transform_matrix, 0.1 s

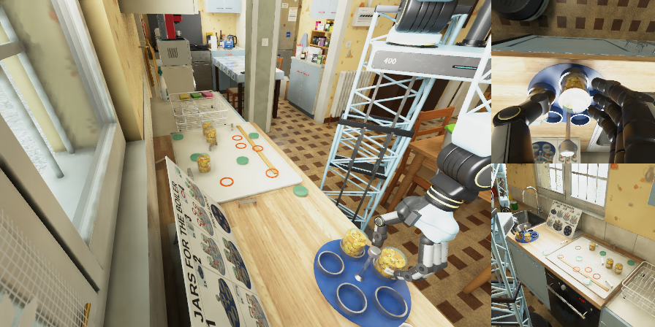R 648 60 78, 20 -16 -97, 69 72 2, 70, tips 0 -46 176, 30 41 178, 0 48 178, -30 41 178. Camera 1113 -154 589, -75 -34 -57, -43 90 2
matrix: -0.692 0.695 0.196 0.648 0.676 0.719 -0.161 0.060 -0.253 0.021 -0.967 0.078; gripper: 0.070; thumb: 0.000 -0.046 0.176; index: 0.030 0.041 0.178; middle: 0.000 0.048 0.178; ring: -0.030 0.041 0.178

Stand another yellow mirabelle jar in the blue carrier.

gripper: 0.071; thumb: 0.000 -0.047 0.176; index: 0.030 0.044 0.178; middle: 0.000 0.047 0.178; ring: -0.030 0.045 0.178
